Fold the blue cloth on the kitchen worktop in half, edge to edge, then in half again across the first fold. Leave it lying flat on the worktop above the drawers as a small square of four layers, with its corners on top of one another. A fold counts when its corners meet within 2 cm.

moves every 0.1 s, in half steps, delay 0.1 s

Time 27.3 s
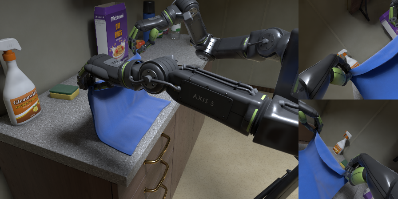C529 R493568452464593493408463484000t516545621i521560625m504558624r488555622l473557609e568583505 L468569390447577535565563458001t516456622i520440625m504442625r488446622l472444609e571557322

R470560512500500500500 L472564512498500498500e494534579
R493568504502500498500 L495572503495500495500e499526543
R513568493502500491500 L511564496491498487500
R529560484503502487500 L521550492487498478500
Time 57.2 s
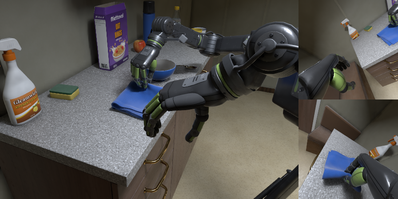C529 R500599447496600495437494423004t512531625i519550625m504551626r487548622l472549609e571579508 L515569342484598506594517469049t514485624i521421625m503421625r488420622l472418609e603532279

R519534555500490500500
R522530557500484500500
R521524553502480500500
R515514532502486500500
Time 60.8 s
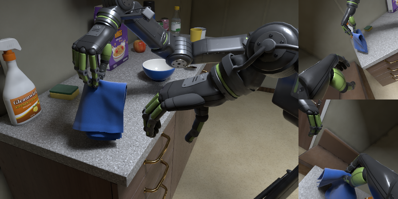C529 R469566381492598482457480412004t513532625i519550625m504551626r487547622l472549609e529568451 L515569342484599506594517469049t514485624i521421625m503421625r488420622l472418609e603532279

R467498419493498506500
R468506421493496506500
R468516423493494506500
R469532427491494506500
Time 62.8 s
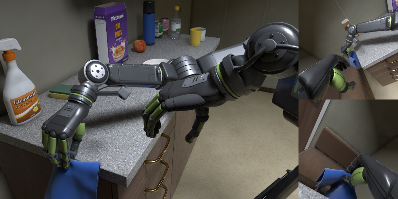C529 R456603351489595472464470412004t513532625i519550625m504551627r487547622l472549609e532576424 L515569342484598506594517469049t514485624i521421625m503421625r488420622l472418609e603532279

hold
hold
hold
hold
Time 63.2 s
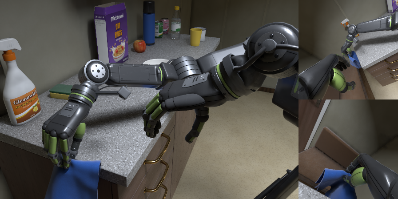C529 R456603352489595472464470412004t513532625i519550625m504551627r487547622l472549609e532576424 L515569342484598506594517469049t514485624i521421625m503421625r488420622l472418609e603532279

hold
hold
hold
hold
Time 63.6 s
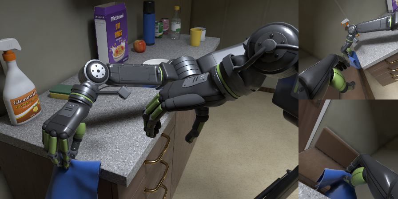C529 R456603352489595472464470412004t513532625i519550625m504551627r487547622l472549609e532576424 L515569342484598506594517469049t514485624i521421625m503421625r488420622l472418609e603532279

hold
hold
hold
hold
hold
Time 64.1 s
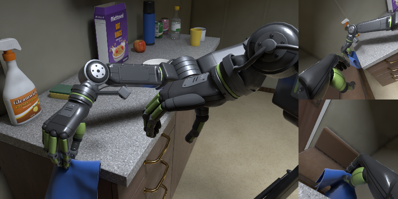C529 R456603352489595472464470412004t513532625i519550625m504551627r487547622l472549609e532576424 L515569342484598506594517469049t514485624i521421625m503421625r487420622l472418609e603532279

hold
hold
R516502517502494500500
R528508535504490499500e498522541
R532510545506492499500
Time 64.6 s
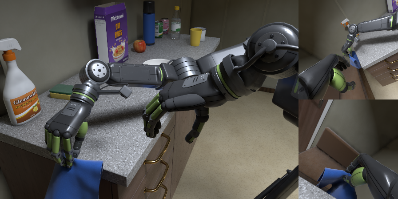C529 R458603354490596472467471410004t513532625i519550625m504551627r487547622l472549609e532577426 L515569341484598506594517469049t514485624i521421625m503421625r488420622l472418609e603532279

R532506545506496499500
R531504543505500497500
R529502543507504496500
R527502543509506496500
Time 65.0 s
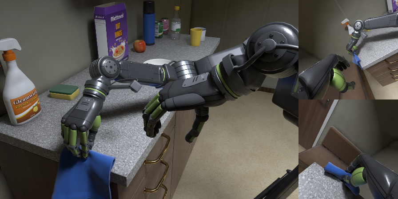C529 R465605364491597477468475409004t514532625i519550625m504551627r487547622l472549609e533584438 L515569342484598506594517469049t514485624i521421625m503421625r488420622l472418609e603531279

R528500545509508496500
R526500546509508496500
R521500545507508496500
R513498526504506497500
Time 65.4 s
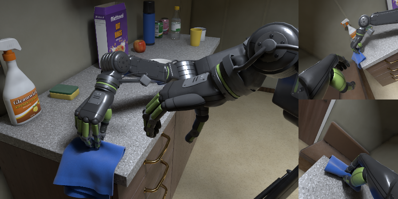C529 R470606374493598484462482409004t513532625i519550625m504551626r487547622l472549609e534588448 L515569342484598506594517469049t514485624i521421625m503421625r487420622l472418609e603531279

R506498509502502498500
hold
hold
hold
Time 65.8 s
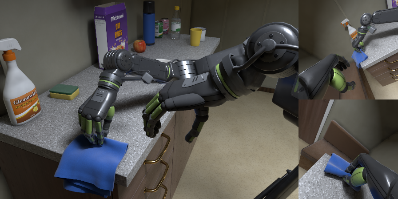C529 R471606376494599485460484410004t513532625i519550625m504551626r487547622l472549609e535588451 L515569342484598506594517469049t514485624i521421625m503421625r488420622l472418609e603531279

hold
R511496526507504496500
R523498552513508495500
R527498564515510495500
R527498562513510493500
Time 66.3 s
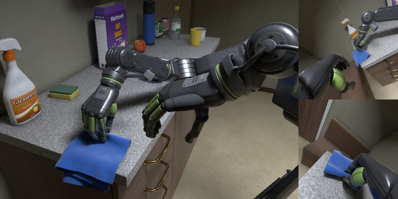C529 R472605380495599489458488410004t513532625i519550625m504551626r487547622l472549609e536588455 L515569342484598506594517469049t514485624i521421625m503421625r488420622l472418609e603531279

R525498560513508491500
R525500560513504491500
R527500560513504493500
R527500562513504493500
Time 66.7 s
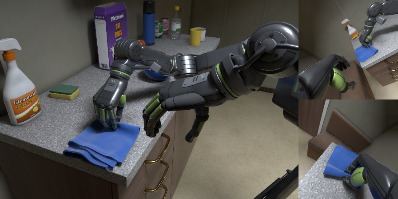C529 R479606396500600500452500412004t513531625i519550625m504551626r487547622l472549609e538588465 L515569342484598506594517469049t514485624i521421625m503421625r488420622l472418609e603531279

R525498562511502494500
R525498562509500494500
R525500560507500496500
R525500560505500497500
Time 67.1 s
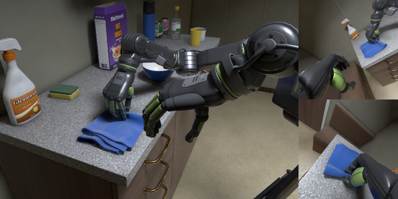C529 R483606408504600507450508414004t513531625i519549625m504551626r487547622l472549609e542586474 L515569342484598506594517469049t514485624i521421625m503421625r487420622l472418609e603532279

R525500562505500497500
R524500556505500497500
R515498534
R506498511
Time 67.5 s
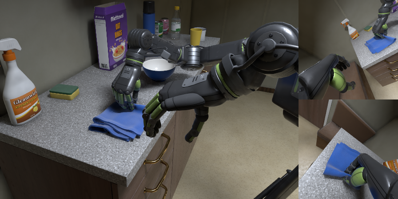C529 R489607424506599512451513414004t513531625i519549625m504551626r487547622l472549609e547585485 L515569342484598506594517469049t514485624i521421625m503421625r488420622l472418609e603532279

hold
hold
hold
hold
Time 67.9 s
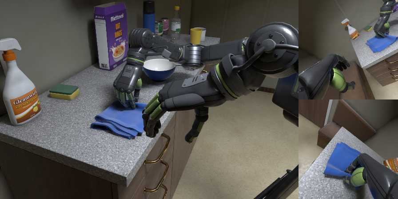C529 R490607425507599512451514414004t513531625i519549625m504550626r487547622l472549609e548585486 L515569342484599506594517469049t514485624i521421625m503421625r488420622l472418609e603532279

Lt501501500i500498500
Lt500507501i501492502m501495501r500506498l501501500
Lt500516501i502483501m501487501r501523488l503517498
Lt500522500i502481500m502478501r502539465l506538483
Lt501520498i502483498m502478500r502531454l506541461
Li501489498m502485499r502515459l504524457
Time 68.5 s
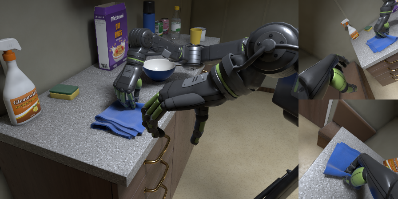C529 R490607425507599512451514414004t513531625i519549625m504550626r487547622l472549609e548585486 L515569342484599506594517469079t515500625i523405627m505408626r488445608l475437606e603532279

Lr501502478l501506468
Ll500500489
Lt500501500l501500498
R506496499 L506506509502500508500t500484502i500512501m500512500r500500499l500499498
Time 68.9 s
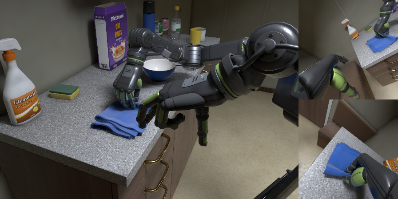C529 R490607425507599512451514414004t513531625i519549625m504550626r487547622l472549609e548585486 L515569342484598506594517469096t515512623i524396625m506394626r490460567l479462562e603532279

R512496500498498500500 L514520528506500519500t500487502l500499497
R518498500496496503500 L521530543510502529500t500486501i500511500m500511500
R520498500496496503500 L522534549512504530500i500508499m500511500
R520498500496496503500 L521538551512504530500i500510500m500512500
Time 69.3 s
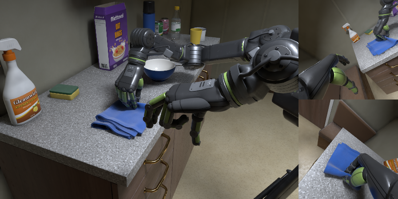C529 R491607425506599511452512413004t513531625i519549625m504550626r487547622l472549609e549585488 L516573347471595510590530470078t515500625i523408626m506405626r490460566l479461560e604535277

R518498498494496501500 L519540551512504530500i500511500m500512500
R516498499494496501500 L517540552510504531500t500499498i500512500m500512500
R518498500496494503500 L517540552511502533500t500493499i500511500m500512500
R520498500496494503500 L515542554513502532500t500490500i500510500m500511500
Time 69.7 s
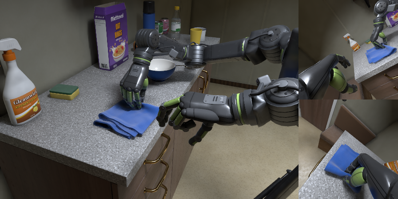C529 R495607425504600507454508411004t513531625i519549625m504550626r487547622l472549609e552585491 L519582359452586519580552470061t515495625i523420626m506419626r490460566l479461560e601551275

R520498498495496503500 L514546556513502532500t500489500i500506500m500506500e484614524
R520498500494498501500 L512550559510502531500t500489500i500504500m500504500
R520498500494496501500 L510552559510502531500t500489500
R520500498495496503500 L508554558510502531500t500498499i500503499m500503499
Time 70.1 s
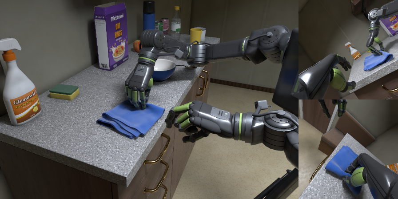C529 R499607425501600503457504410004t513531625i519550625m504551626r487547622l472549609e556585494 L521592372434570527565571475039t515483625i523430626m506430626r490460566l479461560e597575280

R520498498495496503500 L508554558510504529500t500493498i500506498m500506498r500500498l500500498
R520498500496496501500 L508554558510504527500t500499500i500501500m500501500r500500499l501500500e514596558
R518498500494496501500e514490518 L508556558510502527500t500492499i500502500m500502499r500500499l500500499e515586562
R514498499 L507544545506502521500t501487498i499504500m500504499r500500497l500499498
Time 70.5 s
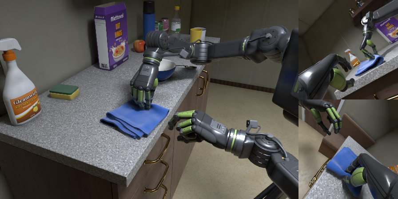C529 R502607425500600499460499408004t513531625i519550625m504551626r487547622l472549609e559584498 L522603385422553534548585480026t516476623i523435624m506434624r490460565l479461559e600599292

R508498498 L504520522t500499500i500499500m500499500r500500501l500500501
L500500502501500504500i500496500m500497501
L502496498t499507502i501495501r500500502l500500502
hold
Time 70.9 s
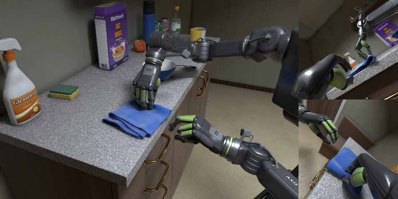C529 R504607425499600497461497408004t513531625i519550625m504551626r487547622l472549609e561583500 L523609392418544536540590482019t516470623i523435625m506435624r490460565l479461559e602608298

hold
hold
R502498500500500502500 L502498502
hold
hold
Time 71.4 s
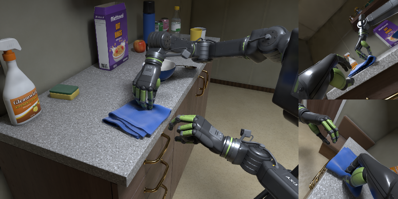C529 R504607425499600497461497408004t513531625i519550625m504551626r487547622l472549609e561583500 L523609392417544536540590482028t515475625i524431626m506432625r490460566l478461560e602608299

hold
R511496496500488500500 L491496498499494496500t500495499i500502499m500501500
R519496494498476500500 L483496497498488492500t500491498i499505499m500503499r500500498l501500498
R522498496498472500500 L479496498498486490500t500496500i500502500m500501500r499500500l501500500
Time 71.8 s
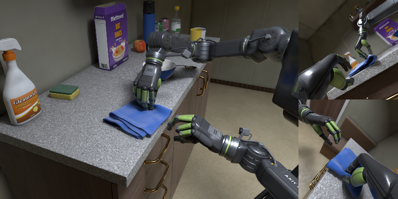C529 R505607424499600497467497406004t514531625i519550625m504551626r487547622l472549609e561583500 L521609392417545533542589483025t515473624i524433625m506433625r490460566l478461560e601608299

R522500496500474500500 L482496500498488492500t501491498i499504499m500504499r500500498l500500498
R513498495500484500500 L490496500497494496500t500503501i500500501m500501501r500500501l500500501
L500498498498498498500t500496499i500502500m500502500l500501500
R504496499 Lt499505502i501499501m500499501l500500501
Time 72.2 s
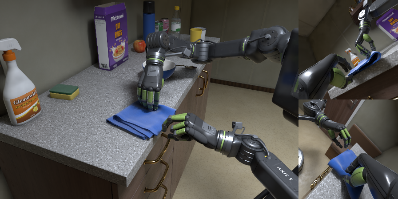C529 R508607424499600496481496402004t514531625i519550625m504550626r487547622l472549609e560584499 L517609392418550527547587485017t515467623i523436625m506436625r490460565l479461559e598607303

Lt500503501
L502496500
Lt500502500
L496500501
L480504504
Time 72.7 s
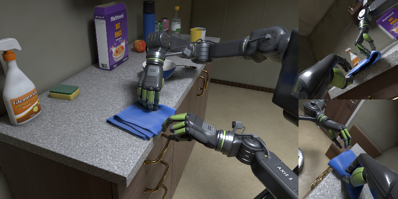C529 R508607424499600496481496402004t514531625i519550625m504550626r487547622l472549609e560584499 L518609392418550526548586484021t515471625i524435626m506435625r490460566l478461559e598607303

L471506506
L473502506e485494515
L480498504e486492511
L488498502e491496508
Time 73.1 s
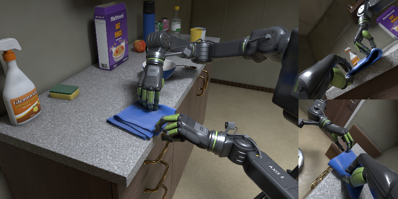C529 R508607424499600496481496402004t514531625i519550625m504550626r487547622l472549609e560584499 L512610393418550526548587485021t515471624i524435626m506435625r490460566l478461559e596607305

R504498497 L494498499t500498500i500502500m500501500e495498505
L500496498t500493499i499504499m500503499r500500499l501500499e496498503
L502494500t500495500i500506500m500505500r500500501l501500500e498498502
Lt500496500m500505500e498500502
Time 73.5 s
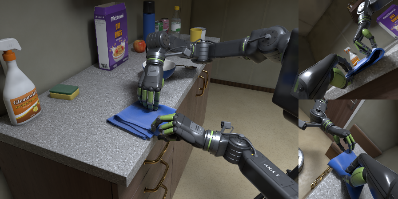C529 R508607424499600496481496402004t514531625i519550625m504550626r487547622l472549609e560584499 L510610393418550527548587485018t515469624i524437625m506436625r490460566l478461559e594606306

L504496499t500497500i500504500m500504500r500500501
L504496497t500496500i500504500m500505500
L502494498t500497499i499503499m500502499r500500499
Lt501493498i499505499m500503499r500500497l500500498
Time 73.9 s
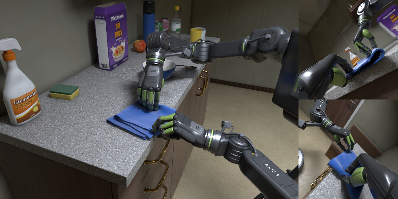C529 R508607424499600496481496402004t514531625i519550625m504550626r487547622l472549609e560584499 L510609393418550527548586485007t515464624i524442626m506442625r490460566l479461559e594606306

Lt501489497i499506498m500505498
Lt501491497r500500497l500500497
Lr500500497
Lt500492497i499506498r500500497l501499498
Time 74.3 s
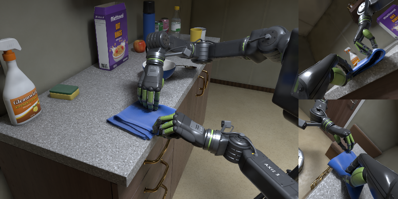C529 R508607424499600496481496402004t514531625i519550625m504550626r487547622l472549609e560584499 L510609393418550526548586485000t516460623i524445625m507445624r490460564l479461557e594606306

Lr500500497l501499498
Lr500500497l501499498
Ll500500498
Lr500499497l500500498
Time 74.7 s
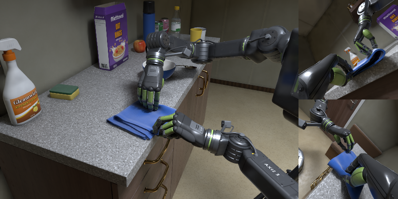C529 R508607424499600496481496402004t514531625i519550625m504550626r487547622l472549609e560584499 L510609393418550526548587485000t516460623i524445625m507445624r490460560l479460554e594606306

Ll500500498
hold
Lr499499499l500499499
R496498503500502500500 L496494501499500496500r499499499l500499499
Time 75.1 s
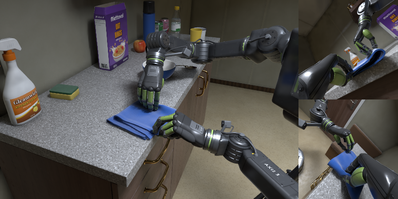C529 R508607424499600496481496402004t514531625i519550625m504550626r487547622l472549609e560584499 L510609393418550527548586485000t516460623i524445625m507445624r491459557l479460552e594606306

R487498507502506500500 L491490504498500490500
R484498509502510500500 L487490507497500486500r500498499l500499499
R483498508500510500500 L487494509495500487500
R483496508500510502500 L489496506496500491500
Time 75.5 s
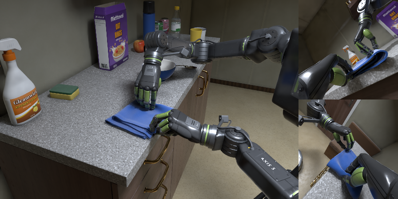C529 R505607425500600497476497403004t514531625i519550625m504550626r487547622l472549609e560584498 L507608395422557526554582483000t516460623i524446625m507445624r490458556l478458551e591603307

R483496508500508502500 L489496506496500493500
R483498508500508500500 L487496507498500492500
R483498508500508500500 L487496507498500492500
R489498504500506500500 L493496504499500494500
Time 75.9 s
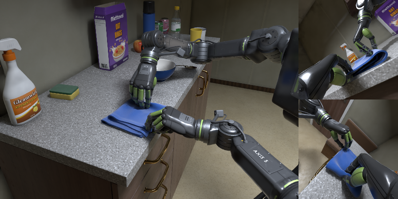C529 R501607427499600497470497405004t514531625i519550625m504550626r487547622l472549609e559584498 L504608396426562524559578481000t516460623i524446625m507445624r490457556l478458551e588600309

hold
hold
hold
L502498500
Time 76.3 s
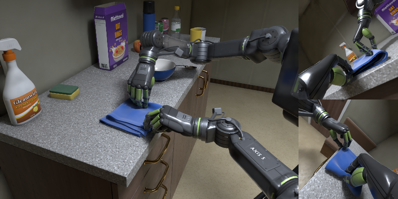C529 R500607428499600497468497405004t514531625i519550625m504550626r487547622l472549609e559584498 L504608397427564524561577481000t516460623i524446625m507445624r490457556l478458551e586598310

hold
hold
R502498498
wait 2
R500496500500502500500 L494492499497500495500
R498496500500506500500 L486488501496500489500
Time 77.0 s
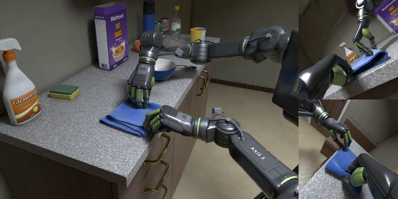C529 R500607428499600497468497405004t514531625i519550625m504550626r487547622l472549609e559584498 L504608397427564524561577481000t516460623i524446625m507445624r490457556l478458551e586598310

R496496501500508502500 L482488502495500487500
R496498503500506502500 L480492500496498489500
R496498503500506500500 L480492502496500489500e480466510
R496498501500506500500 L484494501498500490500e482468510
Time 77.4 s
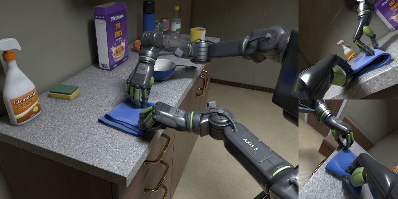C529 R498607428499600497464497407004t514531625i519550625m504550626r487547622l472549609e559584498 L500607397433571521568571479000t516461623i524446625m507445624r490457556l478458551e582592311

L492496500499500494500e489484506
Lm499503499e496496503
hold
R502498500 L502496500
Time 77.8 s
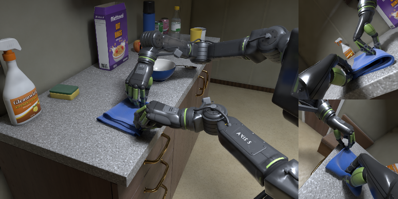C529 R498607428499600497461497408004t513531625i519550625m504550626r487547622l472549609e559584498 L497607397436575520571567477000t515461623i524446625m506446624r490457556l478458551e580588312

Lt501491497
L500498500
L496496501500500498500
L492496502499500496500
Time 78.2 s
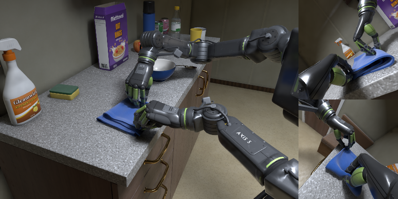C529 R498607428499600497461497408004t513531625i519550625m504550626r487547622l472549609e559584498 L497606398436575520571567477000t516460623i524446625m506446624r490457556l478458551e580588312

L490496502
L492498502500500498500
hold
L502496500
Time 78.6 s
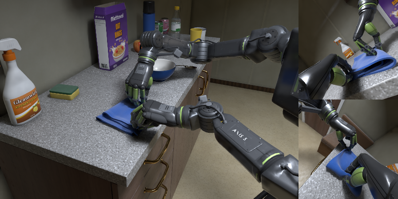C529 R497607428499600497461497408004t513531625i519550625m504550626r487547622l472549609e559584498 L495606398438576520573565477000t516460623i524446625m506446624r490457556l478458551e578586314

hold
hold
R504496499t504526491i501487495m501494497r500501500l500501500
R504490499t503519494i501494497m500498497r500504500l500504500
R507460507500502500500t502500498i502512500m500514500r499520502l498517501
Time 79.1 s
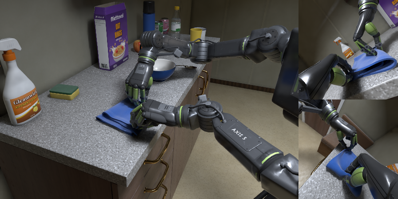C529 R498607428499600497461497408004t514531625i519550625m504551626r487547622l472549609e559584498 L495606398438576520573565477000t516460623i524446625m506446624r490457556l478458551e578586314

R511426514500506500500t500504499i500507500m500507499r500509500l500509500
R511410516500518500500t501491499i500519499m501513499r501515499l500514500
R509410514498526500500t500496500i500510498m500505499r501503498l501505499
R509412513498530500500t500484500i500521497m500514500r501510499l501513500
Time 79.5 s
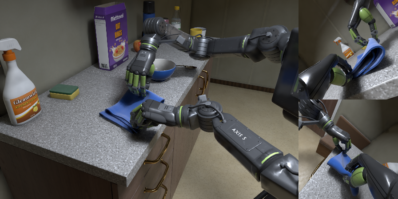C529 R499594431499600497455497411014t515531624i521560626m504561625r487561622l472562610e558579500 L495606398438576520573565477000t516460623i524446625m506446624r490457556l478458551e578586314

R507418507500528500500t500481500i500520500m500519501r500520500l501519500
R505448503500518500500t500483500i500515501m500518501l499518500
R502482500t500491500m500511500r500512500l500512499
Rr500505500
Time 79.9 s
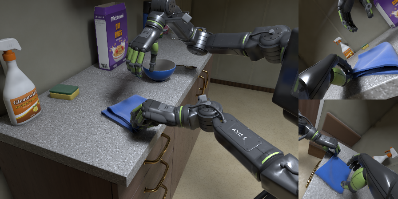C529 R500578433498600497439496421055t515512624i521584625m504580626r488580622l472582610e556573499 L495606398438576520573565477000t516460623i524446625m506446624r490457556l478458551e578586314

hold
L502496500
L500486502500506502500
L497474505500510502500
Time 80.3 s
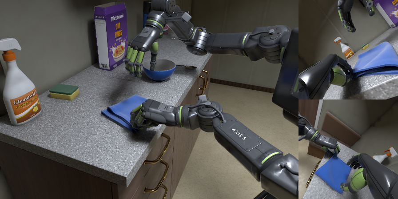C529 R500578433498600497439496421060t515509624i521585625m504584625r488585622l472586609e556573499 L495606398438576520573565477000t516460623i524446625m506446624r490457556l478458551e578586314

L495468505500512502500
L493468507501512504500
L495470507503512504500
L495470507502512502500
